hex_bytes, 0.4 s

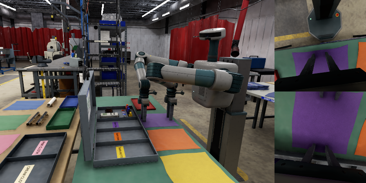R 57 523 1259, 0 100 0, 19 0 -98, 43. L 257 522 1295, 0 100 0, 19 0 -98, 44. Base. Camera 537, 0 24 97, 100 -2 0

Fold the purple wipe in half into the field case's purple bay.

7FD80282A800800800B318037FE828800800800B26800800800
